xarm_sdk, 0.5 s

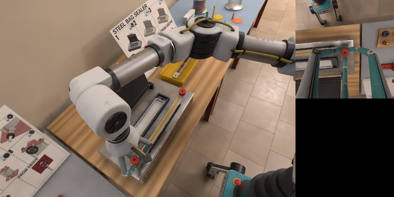R 505 206 981, 0 0 -100, 66 75 0, 24, tips 0 -18 199, 17 10 199, -15 9 199. Base. Camera 322 304 1532, 38 -48 -79, -87 -47 -13
arm.set_servo_cartesian([504.6, 206.1, 981.2, -180.0, -0.2, 138.9])
arm.set_gripper_position(115)
arm.move_thumb(0.0, -17.8, 198.7)
arm.move_index(16.7, 9.9, 199.1)
arm.move_middle(-14.9, 9.0, 199.1)
base.move(0.0, 0.0, 0.0)

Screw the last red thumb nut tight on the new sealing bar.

arm.set_servo_cartesian([504.9, 205.8, 973.9, -180.0, -0.1, 138.9])
arm.set_gripper_position(42)
arm.move_thumb(0.0, -6.0, 195.3)
arm.move_index(-0.8, -0.7, 192.5)
arm.move_middle(2.1, 1.0, 193.1)
base.move(0.1, 0.1, 0.0)
